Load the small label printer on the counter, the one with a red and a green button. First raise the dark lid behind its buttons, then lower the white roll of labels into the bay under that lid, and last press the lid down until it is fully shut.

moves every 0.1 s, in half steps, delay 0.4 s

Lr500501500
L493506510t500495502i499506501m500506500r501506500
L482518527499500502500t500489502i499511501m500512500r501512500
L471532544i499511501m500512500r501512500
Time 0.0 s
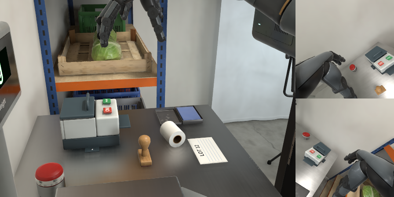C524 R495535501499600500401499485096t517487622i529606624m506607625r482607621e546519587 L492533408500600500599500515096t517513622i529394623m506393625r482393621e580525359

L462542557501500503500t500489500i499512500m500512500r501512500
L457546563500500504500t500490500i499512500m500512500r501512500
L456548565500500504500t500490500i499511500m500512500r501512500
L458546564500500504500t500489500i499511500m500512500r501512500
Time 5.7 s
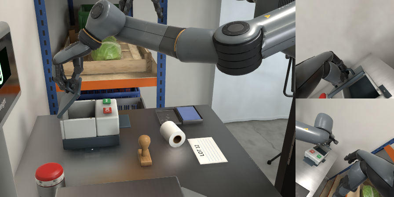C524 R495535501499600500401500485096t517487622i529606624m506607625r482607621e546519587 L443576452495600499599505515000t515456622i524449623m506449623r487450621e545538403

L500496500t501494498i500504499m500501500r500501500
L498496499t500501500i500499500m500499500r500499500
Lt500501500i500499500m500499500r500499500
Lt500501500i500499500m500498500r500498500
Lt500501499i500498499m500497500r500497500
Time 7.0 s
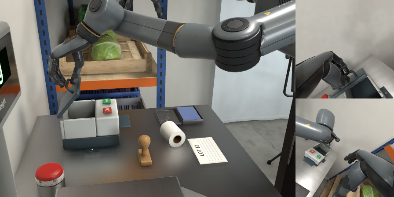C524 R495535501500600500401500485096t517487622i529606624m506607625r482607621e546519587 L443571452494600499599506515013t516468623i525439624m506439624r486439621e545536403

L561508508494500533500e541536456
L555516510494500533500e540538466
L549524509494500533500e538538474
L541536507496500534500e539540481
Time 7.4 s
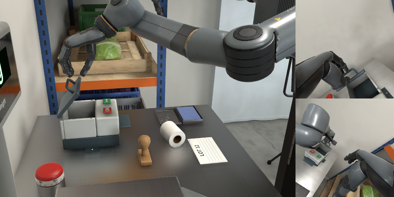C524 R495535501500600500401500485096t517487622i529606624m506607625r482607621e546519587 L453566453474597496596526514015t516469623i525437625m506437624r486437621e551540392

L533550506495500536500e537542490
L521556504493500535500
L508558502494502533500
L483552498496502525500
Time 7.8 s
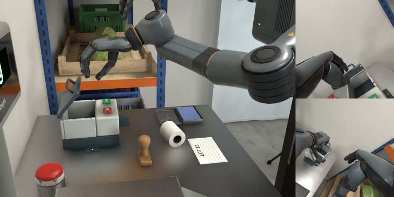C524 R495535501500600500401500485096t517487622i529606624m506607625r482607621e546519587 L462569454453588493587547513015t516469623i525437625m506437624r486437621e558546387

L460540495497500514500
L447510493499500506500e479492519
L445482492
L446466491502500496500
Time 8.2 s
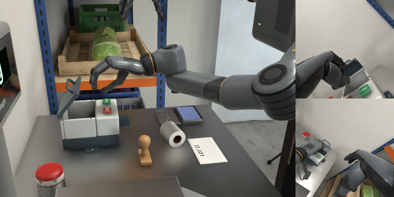C524 R495535501499600500401499485096t517487622i529606624m506607625r482607621e546519587 L464581454432572490571569511015t516469623i525437625m506437624r486437621e565556387

L451466491501500494500
L454472493502500492500
L458480494502500492500m500499500
L467488494501500494500e482482509
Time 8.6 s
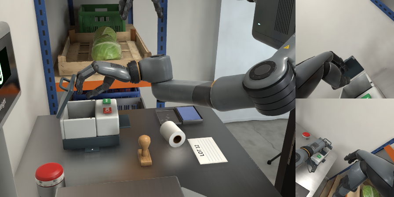C524 R495535501499600500401499485096t517487622i529606624m506607625r482607621e546519587 L452579453430571490570570511015t516469623i525437625m506438624r486437621e560553390

L479494496
L490496497
hold
hold
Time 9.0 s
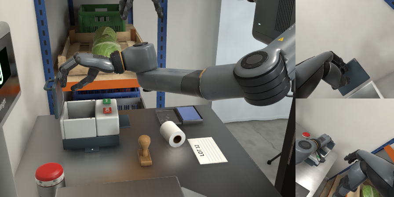C524 R495535501499600500401499485096t517487622i529606624m506607625r482607621e546519587 L444575452434575490574567511015t516469623i525437625m506437624r486437621e556551393

hold
L521492504501500489500t500503500i500497500m500497500r500497500
L543484508504500479500t500509500i501491500m500491500r499491500
L563478508504502471500t500514500i501486500m500486500r499490500e509484469
L574478504503504463500t500517500i502483500m500485500r499484500e509478464
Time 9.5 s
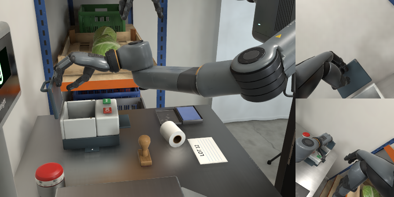C524 R495535501499600500401499485096t517487622i529606624m506607625r482607621e546519587 L442574451435575490574566511016t516469623i525437625m506437624r486437621e555549394

L567484500500516460500t500518500i502483500m500484500r499487501e512470459
L555494499497532458500t500519500i502483500m500482500r499484501e512460454
L548502493497538458500t501515501i501486500m500481500r498481500e512454454
L546506490497540458500t501513500i501488500
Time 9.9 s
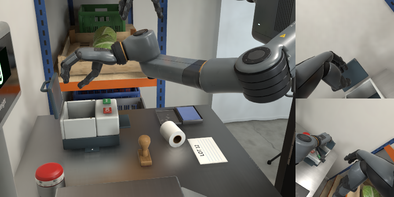C524 R495535501500600500401500485096t517487622i529606624m506607625r482607621e546519587 L452571453448585493584552512037t516479623i526426625m506426624r485428621e557546387

L547506490497540458500r499491499
L554506491497540462500
L565510491494544477500t500501500i500499500
L575512489493550492500r500499500
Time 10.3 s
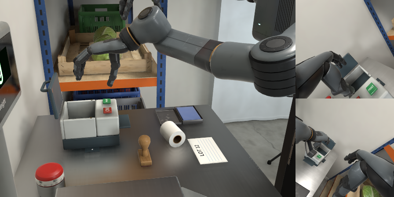C524 R495535501500600500401500485096t517487622i529606624m506607625r482607621e546519587 L465571452476597499597524490080t517501624i528406625m506404625r483406622e559537378

L586514485492554503500
L591516484492556507500
L593518485492556507500e562470453
L592518486492554507500e558464460
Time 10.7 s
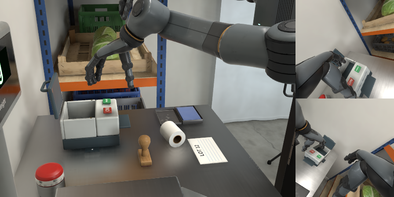C524 R495535501500600500401500485096t517487622i529606624m506607625r482607621e546519587 L477573450496600499593503463090t517507624i528400625m506400624r483401621e562532373

L585520487493554505500
L576526487493552505500
L562534489494540504500
L547540492496526503500
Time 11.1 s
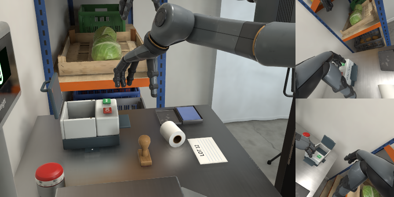C524 R495535500499600500401500485096t517487622i529606624m506607625r482607621e546519587 L496577447491599495570503428090t517506624i528400625m506400624r483400621e575527362

L528540494
L511534496
L503520499
L500508500
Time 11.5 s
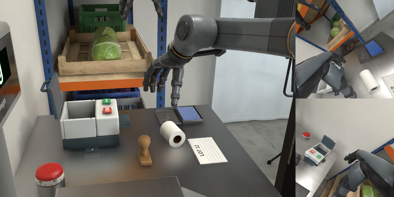C524 R495535501499600500401500485096t517487622i529606624m506607625r482607621e546519587 L513582444484599494539501408090t517506624i528400625m506400624r483400621e585521356

hold
hold
hold
Lm500501500
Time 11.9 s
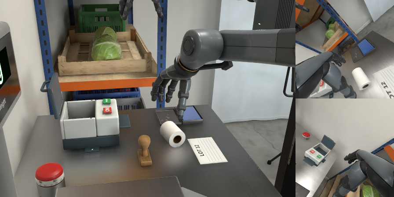C524 R495535501499600500401500485096t517487622i529606624m506607625r482607621e546519587 L516589443483598494534500406090t517506624i528400625m506400624r483400621e587524356

Lt500502500i500498500m500512500r501507500
Lt500504499i501496499m500539486r503535493
Lt500505498i501496499m500552462r504555471
Lt500505499i500497499m500539455r503549454
Lm500517470r501524455
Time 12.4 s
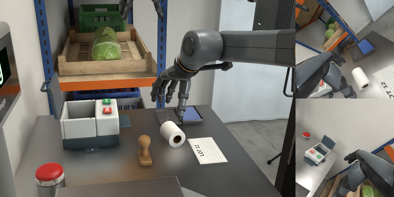C524 R495535501499600500401499485096t517487622i529606624m506607625r482607621e546519587 L516589443484598494535500406089t517507624i529399625m506403624r483401621e587524356

hold
Lm500501494
Lr500500496
Lt500498501i500502501r500500498
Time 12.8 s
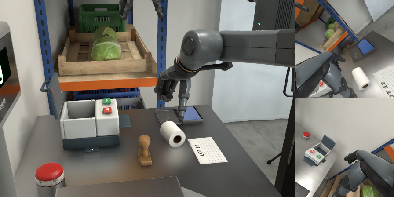C524 R495535501499600500401499485096t517487622i529606624m506607625r482607621e546519587 L516589443483598494535500406070t517512622i529395624m506454584r487458585e587524356

L502514501t500488502i499509501
L501536503
L499548502i500504500
L499550502t500496500i500504500
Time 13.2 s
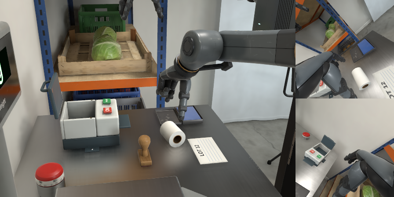C524 R495535501499600500401500485096t517487622i529606624m506607625r482607621e546519587 L516589443483598494535500406071t517513622i529395624m506456575r487460567e587524356

L500546500t500496500i500505500
L500540500t500495500
L502534501t500495500i500505500
L502524501t500495500i500505500
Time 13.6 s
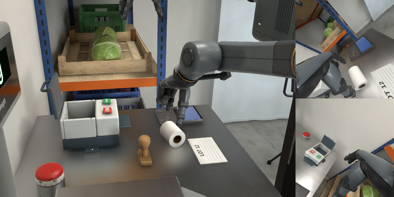C524 R495535501499600500401499485096t517487622i529606624m506607625r482607621e546519587 L516597444484598494535500406055t517501624i528403625m506456575r487459567e587528357

L500514500t500495500i500505500
Lt500496500i500505500
Lt500501500i500505500
Lt500498500i500503500
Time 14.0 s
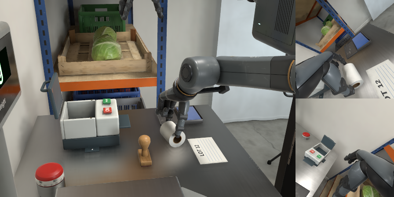C524 R495535501499600500401499485096t517487622i529606624m506607625r482607621e546519587 L516606444484599494534500406046t517496624i528410625m506456575r487459567e587533358

L500500500t500492500i499507500m500500498r500500498
Lt500486500i499511500m500500497r500500497
Lt501486500i499512500m500500497
Lt501486499i499513499m500500497r500500497
